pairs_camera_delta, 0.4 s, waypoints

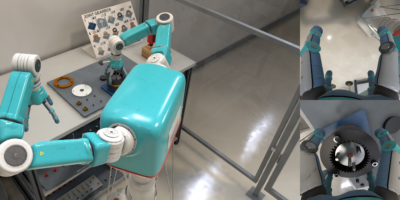R -194 -134 1698, -8 77 64, 41 -56 72, 122, tips 0 -68 123, 68 0 123, 0 67 124, -68 0 124. L -397 54 1057, -6 77 64, 33 -59 74, 126, tips 0 73 123, 73 0 123, 0 -73 123, -73 0 123. Base. Camera 1947, 6 -77 -64

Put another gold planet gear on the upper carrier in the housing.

R: position x=-4 y=-26 z=-30 rotation rx=-0.1 ry=+1.5 rz=+1.3 grip=-14 thumb thumb_x=+0 thumb_y=+10 thumb_z=+0 index index_x=-9 index_y=+0 index_z=+0 middle middle_x=+0 middle_y=-9 middle_z=+0 ring ring_x=+7 ring_y=+0 ring_z=-1 | L: position x=+0 y=+0 z=+0 | base forward=+0 left=+0 turn_left=+0.0
